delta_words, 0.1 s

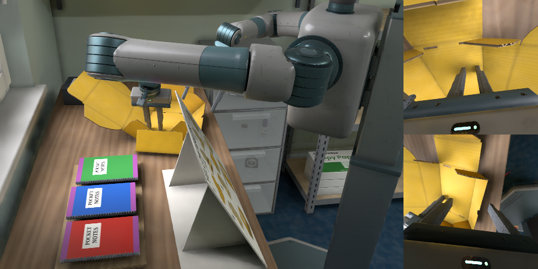R 6 624 1315, -38 90 -21, 92 38 -6, 104. L -148 694 1253, 2 95 31, -100 0 7, 29. Base. Camera 1492, 1 50 87, 100 -3 0

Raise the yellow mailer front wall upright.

R left 1 down 1 away 1 tipaway 0 L down 10 tipaway 0
